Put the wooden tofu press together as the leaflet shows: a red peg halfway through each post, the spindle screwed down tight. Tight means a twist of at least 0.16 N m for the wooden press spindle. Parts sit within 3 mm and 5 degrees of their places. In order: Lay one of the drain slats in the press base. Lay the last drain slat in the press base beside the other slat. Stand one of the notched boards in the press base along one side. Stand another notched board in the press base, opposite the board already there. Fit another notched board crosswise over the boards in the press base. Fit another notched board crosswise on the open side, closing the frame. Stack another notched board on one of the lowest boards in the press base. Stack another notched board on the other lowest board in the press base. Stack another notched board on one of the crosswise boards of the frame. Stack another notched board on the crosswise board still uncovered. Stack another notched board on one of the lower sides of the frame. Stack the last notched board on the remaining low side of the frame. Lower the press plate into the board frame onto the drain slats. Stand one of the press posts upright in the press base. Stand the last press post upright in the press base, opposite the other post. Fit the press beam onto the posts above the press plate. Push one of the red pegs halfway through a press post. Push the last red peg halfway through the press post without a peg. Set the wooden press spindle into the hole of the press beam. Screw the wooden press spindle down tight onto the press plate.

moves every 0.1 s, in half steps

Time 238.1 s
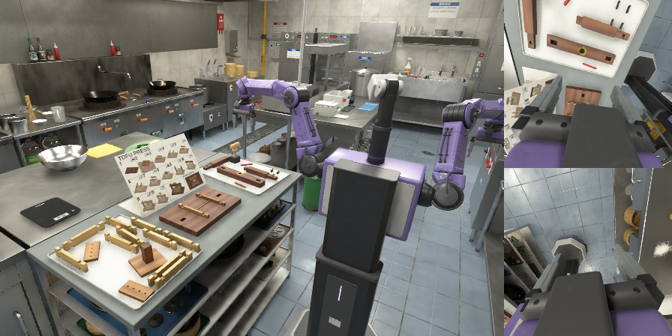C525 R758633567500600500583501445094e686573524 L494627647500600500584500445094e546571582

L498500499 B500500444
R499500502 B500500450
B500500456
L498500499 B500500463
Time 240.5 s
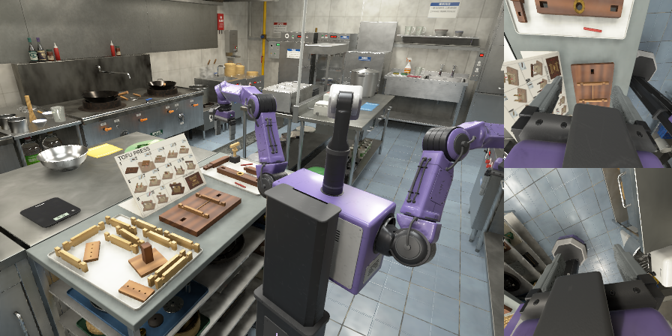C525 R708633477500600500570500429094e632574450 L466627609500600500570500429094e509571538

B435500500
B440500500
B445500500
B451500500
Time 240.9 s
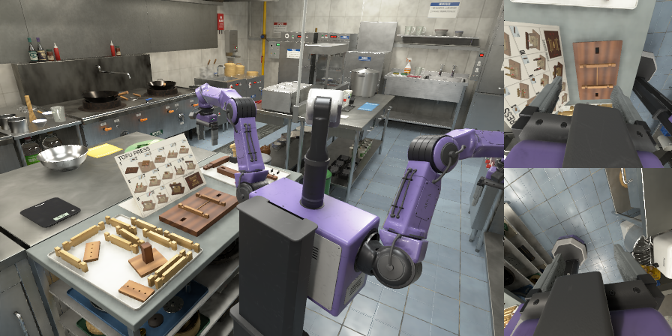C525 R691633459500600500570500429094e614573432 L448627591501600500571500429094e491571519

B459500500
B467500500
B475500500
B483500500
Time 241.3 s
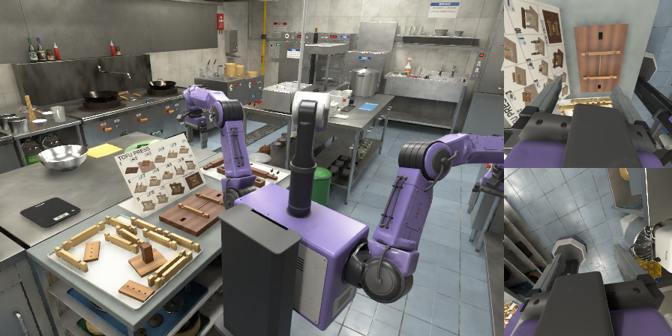C525 R681633450500600500570500429094e603573421 L439627581501600500571500429094e480571509

hold
B498500508
B500500524
R500502504 L499500502 B500500543
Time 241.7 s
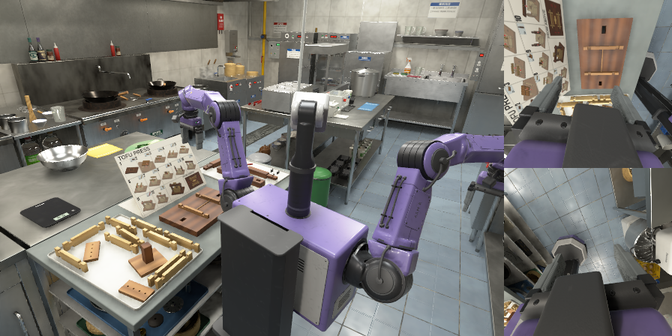C525 R680633456499600500573501432094e602573422 L432627577500600500574500432094e477571506

L492500499 B501500556
L490502498 B500500560
R497498501 B500500555
B500500543
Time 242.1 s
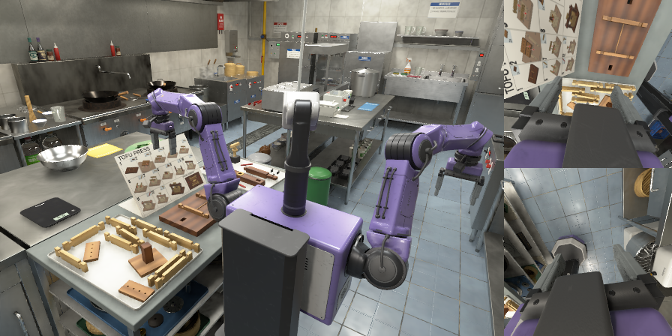C525 R670633482500600500583500445094e600574435 L406627560501600500584499445094e463571497

B500500525
R505502498 L506498501
R504500495 L506498502
R503500497
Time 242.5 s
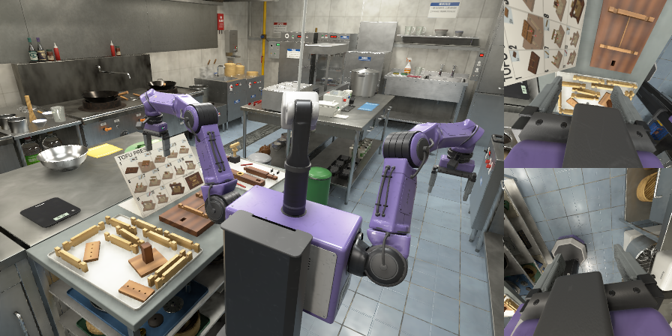C525 R669633485500600500585500447094e599574438 L403627557500600500585500448094e459571494

hold
hold
hold
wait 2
L496504494500498500500
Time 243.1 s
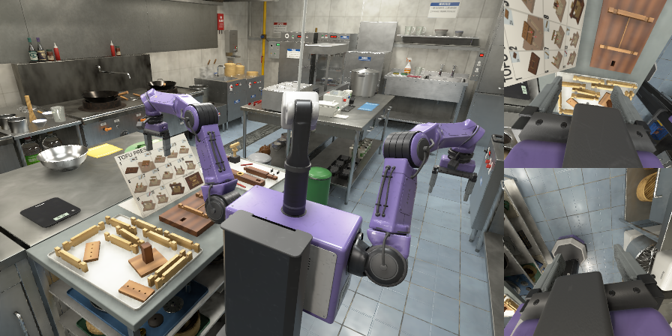C525 R669633485500600500585500447094e600574438 L403627557500600500585500448094e460571495

L490510487500496500470e507500503
L481522474500490500500e514500508
L472532464500486500500e520502515
L461542449500480500500e523504523
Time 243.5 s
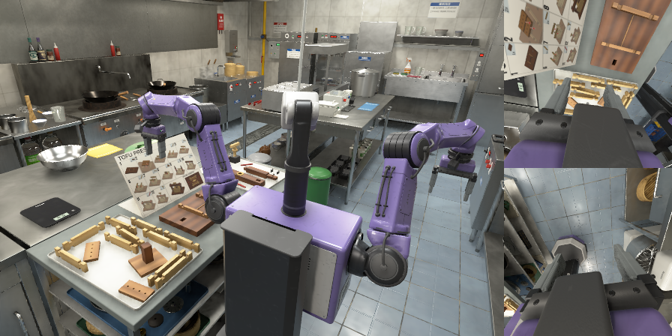C525 R669633485500600500585500447094e600574438 L400630553500600500588500452064e461571496

L452550438500476500500e524512536
L445556431500474500500e521520548
L442560427500474500500e511528555
L443560425500474500500e502534555
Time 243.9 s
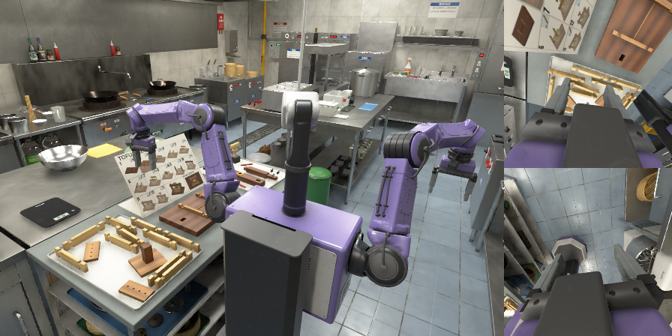C525 R669633485500600500585500447094e600573438 L391640542501600500594499465064e465574503

L443560425499472502500e489530541
L443562424499472502500e475524524
L443564424499472502500e461520509
L444566422500472500500e455520505
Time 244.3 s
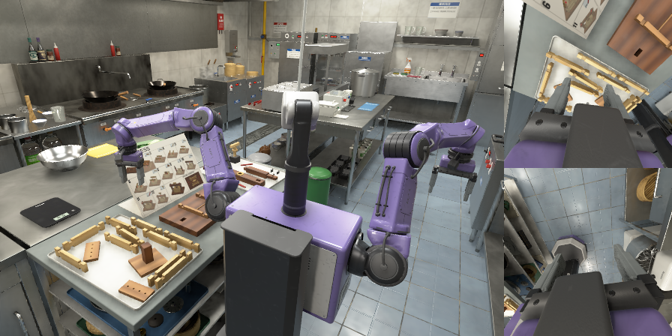C525 R669633485500600500585500447094e600573438 L381651529501600500598499482064e461579508

L443564424500472500500
L443564425500472500500e448530510
L444562428499472502500e447540517
L444562428499472502500e446542514
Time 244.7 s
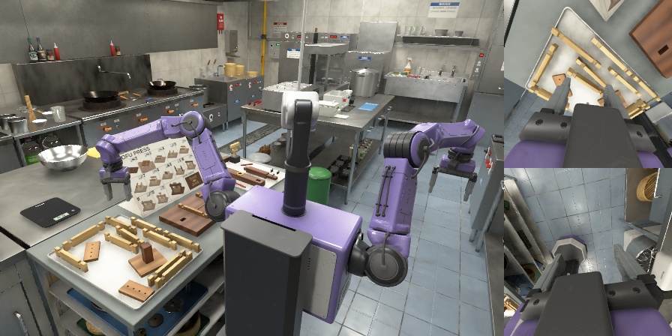C525 R669633485500600500585500447094e600573438 L371662515501600501600499499064e451584510

L445564431499474502500e443548511
L446566429499474502500e440554509
L447568425499474502500e439556505
L447566425500472500500e438562502
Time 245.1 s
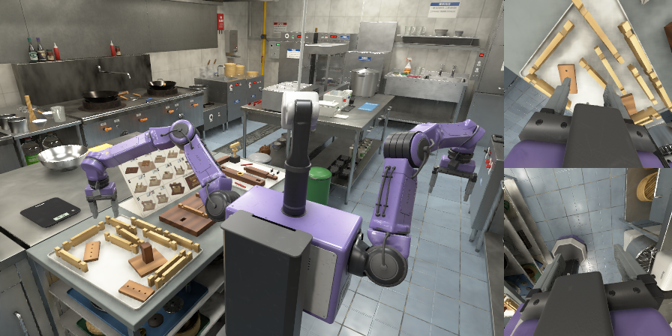C525 R669633485500600500585500447094e600574438 L361674503501600500599499515064e441593511

L448562428500474500500e439568500
L453554436499476502500e445568501
L459544448499480502500e457558495
L470530463499486502500e470542494
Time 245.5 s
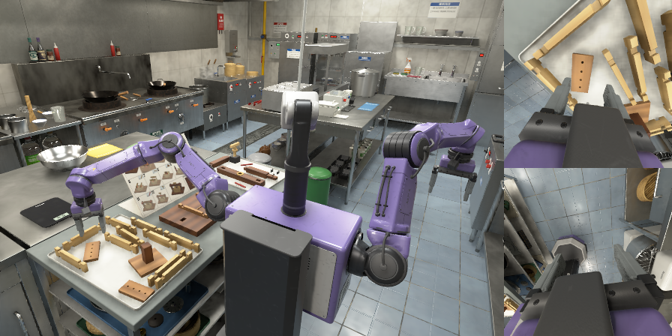C525 R669633485500600500585500447094e600573438 L353684491501600500595499530064e430604510

L482518475500492500500e480530496
L492508488500496500500
L496502494
hold
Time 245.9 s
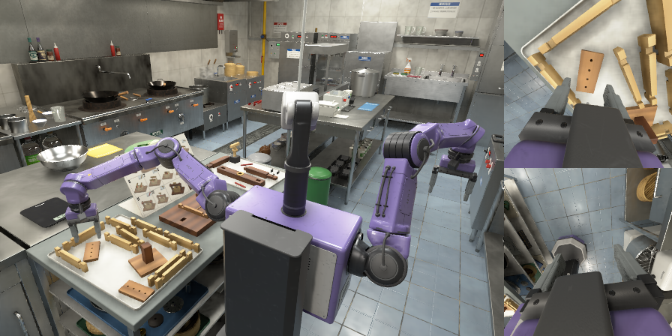C525 R669633485500600500585500447094e600574438 L350686488501600500594499534064e428608510

hold
hold
L500504500
L500510500502500501503
L500520500
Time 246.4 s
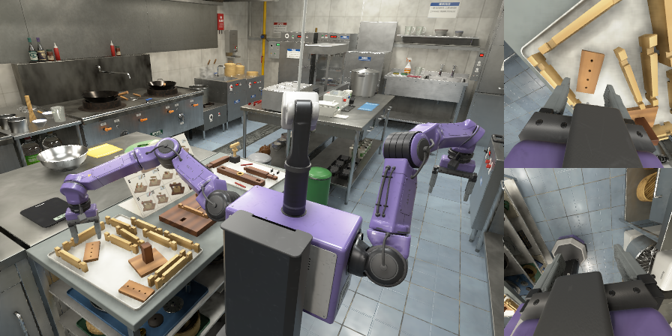C525 R669633485500600500585500447094e600574438 L350687488500600500594499534066e428608510

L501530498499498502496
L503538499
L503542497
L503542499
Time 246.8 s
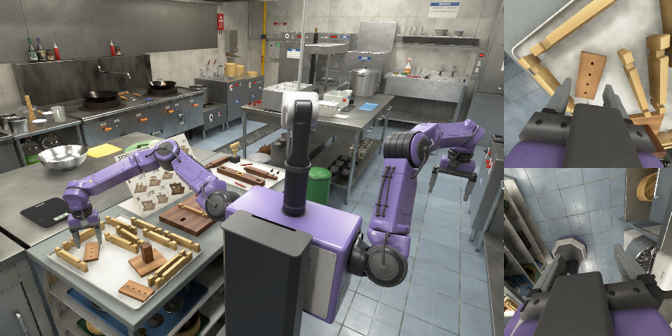C525 R669633485500600500585500447094e600574438 L351693487500600500594500535062e427610510

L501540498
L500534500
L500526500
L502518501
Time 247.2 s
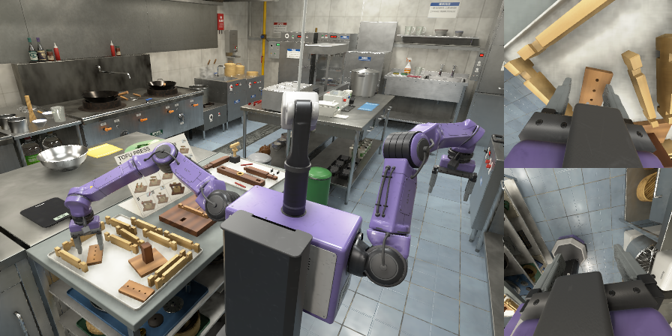C525 R669633485500600500585500447094e600574438 L351700487500600500594500535062e425613510

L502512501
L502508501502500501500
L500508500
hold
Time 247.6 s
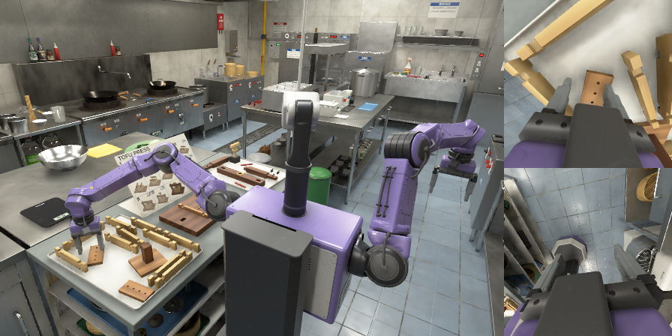C525 R670633485500600500585501447094e600574438 L351700487500600501594500534062e425613509

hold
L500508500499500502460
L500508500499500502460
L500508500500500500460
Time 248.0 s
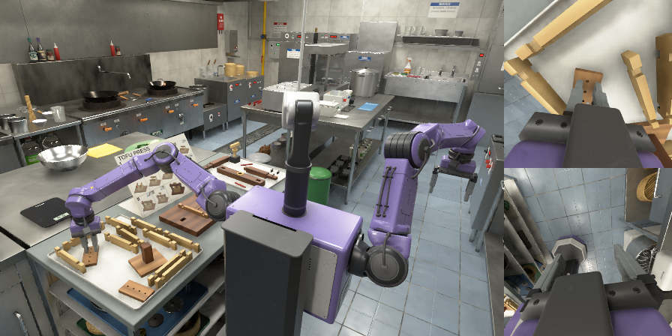C525 R670633485499600500585501447094e600574438 L351700487499600501594500534010e425613510

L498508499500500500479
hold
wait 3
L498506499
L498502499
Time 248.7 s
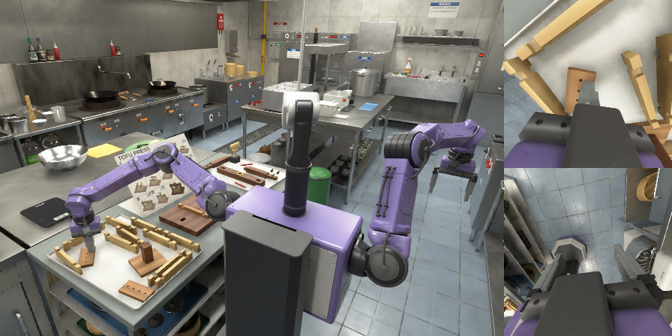C525 R670633485500600500585501447094e600574438 L351700487499600500594500534000e425613510

L498498499
L496494498500500500540
L498490495500500500540
L497486492500500500540
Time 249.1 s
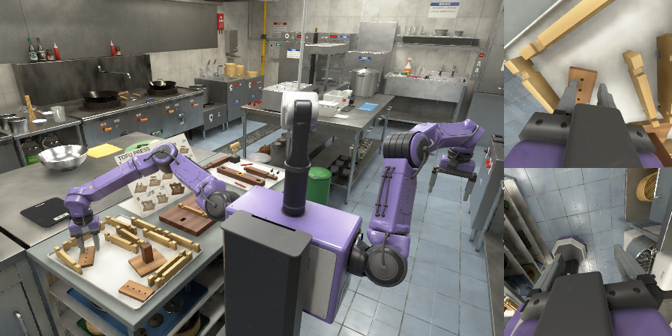C525 R669633485500600500585500447094e600574438 L350699487500600500594500534055e425613509

L498488488500500500522
L497492488
L496498485
L494500482e495516502
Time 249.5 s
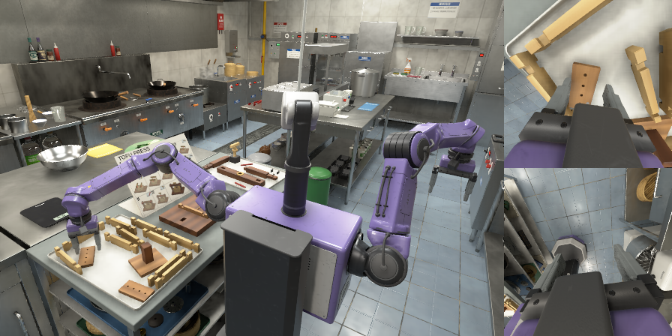C525 R669633485500600500585500447094e600574438 L350698485500600500594500534062e425613509

L496502483e495520502
L496502483e495520502
L498508488e494514499
L498510490
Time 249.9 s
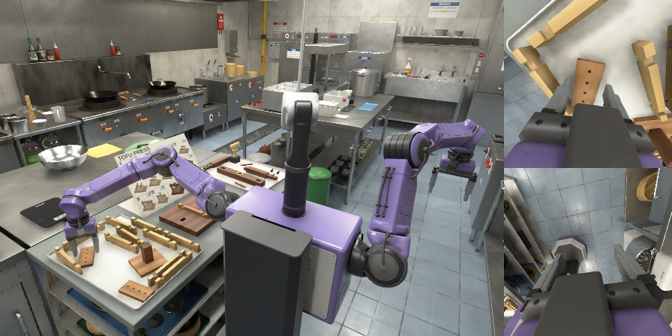C525 R669633485500600500585500447094e600574438 L349698482500600500594500534062e424616509

L498516495
L498518499
L500518500
L502514501
